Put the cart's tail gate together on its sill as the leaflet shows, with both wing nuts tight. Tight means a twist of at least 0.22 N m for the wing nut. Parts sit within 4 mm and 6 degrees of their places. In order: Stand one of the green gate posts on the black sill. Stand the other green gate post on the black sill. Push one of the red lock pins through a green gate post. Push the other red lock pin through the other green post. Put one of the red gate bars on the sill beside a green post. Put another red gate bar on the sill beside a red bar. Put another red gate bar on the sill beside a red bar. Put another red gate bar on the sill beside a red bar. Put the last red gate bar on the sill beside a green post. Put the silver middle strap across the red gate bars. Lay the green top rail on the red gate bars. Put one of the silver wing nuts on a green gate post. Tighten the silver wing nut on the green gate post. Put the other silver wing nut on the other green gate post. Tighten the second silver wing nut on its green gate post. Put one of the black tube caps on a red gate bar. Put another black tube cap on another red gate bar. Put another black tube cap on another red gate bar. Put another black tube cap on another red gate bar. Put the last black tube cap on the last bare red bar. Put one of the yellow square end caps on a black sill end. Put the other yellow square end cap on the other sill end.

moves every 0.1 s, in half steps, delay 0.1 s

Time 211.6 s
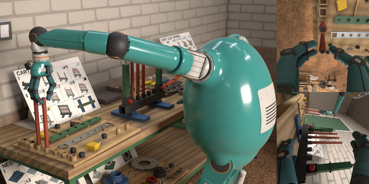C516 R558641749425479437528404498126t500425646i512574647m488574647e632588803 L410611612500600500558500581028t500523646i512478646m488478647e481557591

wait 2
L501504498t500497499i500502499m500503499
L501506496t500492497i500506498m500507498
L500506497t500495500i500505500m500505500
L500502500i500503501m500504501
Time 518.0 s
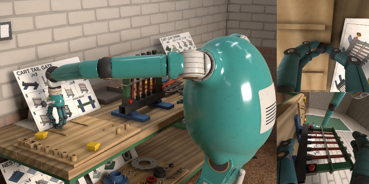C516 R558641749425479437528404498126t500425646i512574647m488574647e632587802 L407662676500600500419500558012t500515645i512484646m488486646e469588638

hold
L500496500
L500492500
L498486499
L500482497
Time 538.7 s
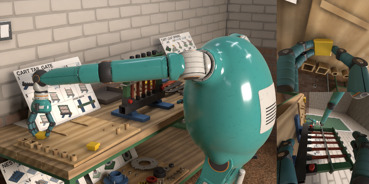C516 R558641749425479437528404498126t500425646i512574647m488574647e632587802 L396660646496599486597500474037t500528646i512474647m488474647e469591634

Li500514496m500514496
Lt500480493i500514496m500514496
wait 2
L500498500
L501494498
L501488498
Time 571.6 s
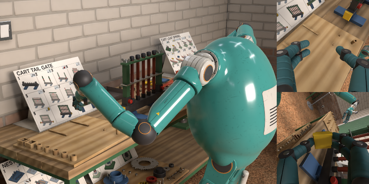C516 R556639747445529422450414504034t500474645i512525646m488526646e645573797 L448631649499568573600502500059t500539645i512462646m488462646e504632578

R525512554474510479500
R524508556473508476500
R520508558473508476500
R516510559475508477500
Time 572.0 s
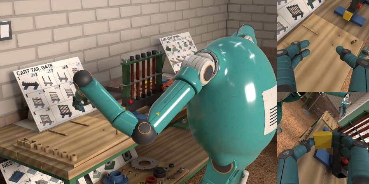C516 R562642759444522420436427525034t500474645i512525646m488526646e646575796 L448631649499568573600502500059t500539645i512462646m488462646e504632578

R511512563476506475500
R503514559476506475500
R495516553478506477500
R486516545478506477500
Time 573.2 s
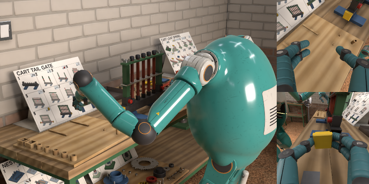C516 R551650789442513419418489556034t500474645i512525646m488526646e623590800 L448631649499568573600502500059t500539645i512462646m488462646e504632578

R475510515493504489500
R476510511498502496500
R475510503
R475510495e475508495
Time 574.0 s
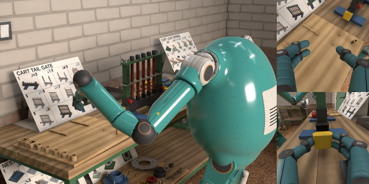C516 R539655790442513420419500559034t500474645i512525646m488526646e612597798 L448631649499568573600502500059t500539645i512462646m488462646e504632578

hold
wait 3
R500502497
hold
hold
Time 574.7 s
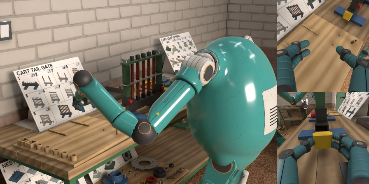C516 R539655790442513420419500559034t500474645i512525646m488526646e612597798 L448631649499568573600502500059t500539645i512462646m488462646e504632578

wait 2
R500500497
R498500493
R495500493
R494500492
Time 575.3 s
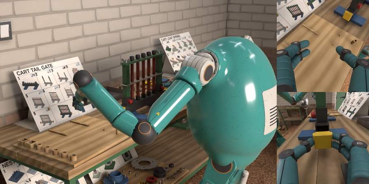C516 R539655789442513420419500559034t500474645i512525646m488526646e612596798 L448631649499568573600502500059t500539645i512462646m488462646e504632578

R495500491
R495500491
R494500492
R492498491
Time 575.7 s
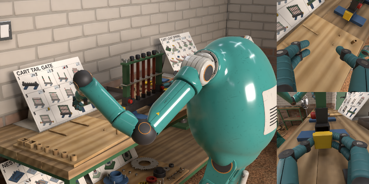C516 R537655787442513420419500559034t500474645i512525646m488526646e612596798 L448631649499568573600502500059t500539645i512462646m488462646e504632578

R493498489
R496500489
R498500490
R497500495
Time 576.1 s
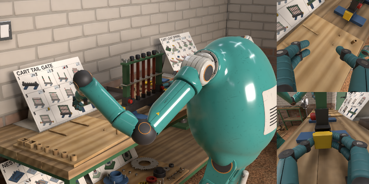C516 R536655785442513420419500559034t500474645i512525646m488526646e612595798 L448631649499568573600502500059t500539645i512462646m488462646e504632578

hold
R498502499
hold
hold
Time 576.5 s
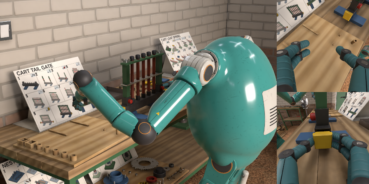C516 R536655784442513420419500559034t500474645i512525646m488526646e612595798 L448631649499568573600502500059t500539645i512462646m488462646e504632578

hold
R500500497
R498498496
R497498495
R495498496
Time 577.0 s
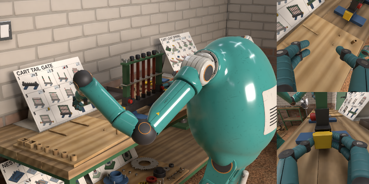C516 R535655784442513420419500559034t500474645i512525646m488526646e612595798 L448631649499568573600502500059t500539645i512462646m488462646e504632578

R495500496
R495500496
R497500495
R495500496
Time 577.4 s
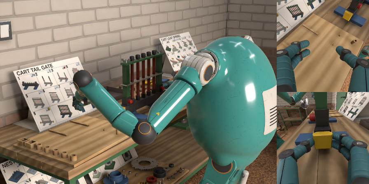C516 R534655783442513420419500559034t500474645i512525646m488526646e612595798 L448631649499568573600502500059t500539645i512462646m488462646e504632578

R495500496
R497500495
R498500493
R497500495
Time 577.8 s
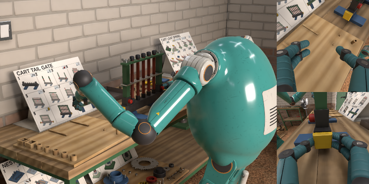C516 R534655782442513420419500559034t500474645i512525646m488526646e611595798 L448631649499568573600502500059t500539645i512462646m488462646e504632578

R497500495
R495500493
R495500493
R495500491
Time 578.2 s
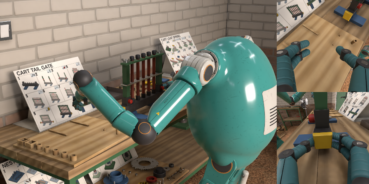C516 R533655781442513420419500559034t500474645i512525646m488526646e611595798 L448631649499568573600502500059t500539645i512462646m488462646e504632578

R493500489
R493502489
R493502489
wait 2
R496500492
R498500496t500513496i500488496m500489497
R498500496t500505499i500496499m500496499
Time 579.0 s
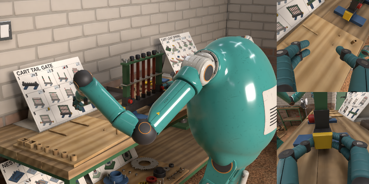C516 R533655780442514420419499559034t500474645i512525646m488525646e611594798 L448631649499568573600502500059t500539645i512462646m488462646e504632578

Rt500499500i500501500m500501500
Rt500498500i500502500m500502500
Rt500497500i500503500m500503500
Rt500496500i500504500m500504500
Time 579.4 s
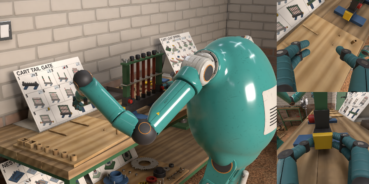C516 R533655780442513420419500559038t500472645i512527646m488528646e611594798 L448631649499568573600502500059t500539645i512462646m488462646e504632577

Rt500491500i500509500m500509500
hold
Rt500494500
Rt500497500
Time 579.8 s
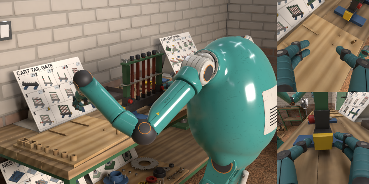C516 R532655780442513420419500559054t500464645i512535646m488535646e611594798 L448631649499568573600502500059t500539645i512462646m488462646e504632578

Rt500497500i500503500m500503500
R503500503
R505498507t500496500i500504500m500503500
R508498512
R511496514t500496500i500504500m500504500
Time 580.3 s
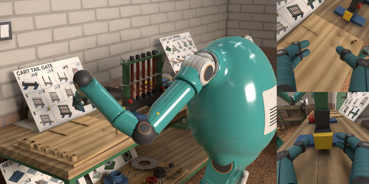C516 R533655780442513420419500559060t500461645i512538646m488538646e611594798 L448631649499568573600502500059t500539645i512462646m488462646e504632578

R518496520
R521494522t500496500i500504500m500504500
R525490520499502502500t500496500i500504500m500504500
R530486517
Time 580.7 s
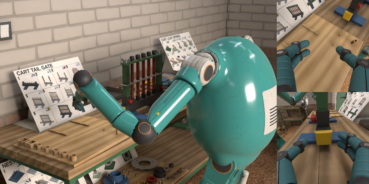C516 R536654785442513420419500559068t500457645i512542646m488542646e613594799 L448631649499568573600502500059t500539645i512462646m488462646e504632578

R537482512499504502500t500495500i500505500m500505500
R542480506497506503500t500497500
R544480500497508503500t500494500i500507500m500507500
R546480491496508502500t500497500i500503500m500503500e547470502
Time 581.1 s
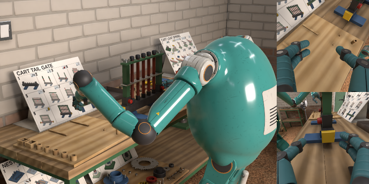C516 R544650787439512422421499561077t500452645i512547646m488547646e621590800 L448631649499568573600502500059t500539645i512462646m488462646e504632578

R549482484495510503500t500492500i500508500m500508500
R552484478495512506500t500498500i500502500m500502500
R552488470495514506500t500491500i500509500m500509500
R552490465492516506500t500498500i500501500m500501500
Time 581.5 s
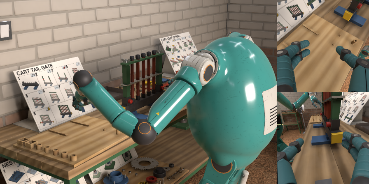C516 R555646784432507427426499568090t500446645i512553646m488553646e633584799 L448631649499568573600502500059t500539645i512462646m488462646e504632578

R553492460492516506500t500491500i500509500m500509500
R552494462494516508500t500493500i500507500m500507500
R545494467495514506500
R540496473495512503500
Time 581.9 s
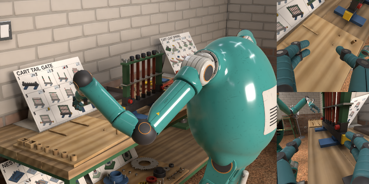C516 R566644776424500436436499576104t500439645i512560647m488560647e647581797 L448631649499568573600502500059t500539645i512462646m488462646e504632578

R528496479495508503500
R520498482497504503500
R509498489499502502500
hold
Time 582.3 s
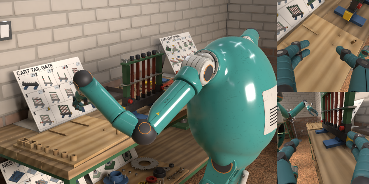C516 R572643771419496441441500581110t500436645i512563647m488563647e653579795 L448631649499568573600502500059t500539645i512462646m488462646e504632578

hold
hold
hold
hold
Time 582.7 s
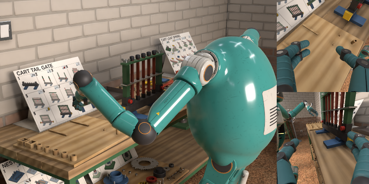C516 R573643771419496442441500581110t500436645i512563647m488563647e653579795 L448631649499568573600502500059t500539645i512462646m488462646e504632578

hold
hold
hold
hold
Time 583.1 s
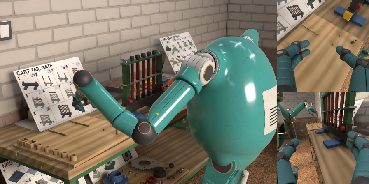C516 R573643771419496441441500581110t500436645i512563647m488563647e653579795 L448631649499568573600502500059t500539645i512462646m488462646e504632578

done
